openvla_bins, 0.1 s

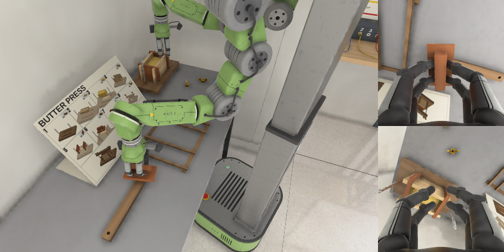R -120 -349 1195, -1 68 73, 17 72 -67, 21, tips 19 -19 147, 18 19 146, -18 19 146, -18 -19 146. L -170 145 863, 0 68 73, -12 72 -68, 16, tips 18 15 146, 18 -17 146, -18 -17 146, -18 15 146. Base. Camera 819, 0 -68 -74

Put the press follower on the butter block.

136 128 129 129 118 118 45 128 127 128 128 129 128 128 128 128 128 127 128 128 118 137 128 127 126 3 128 128 128 128 128 128 128 128 128 128 128 128 128 128 128
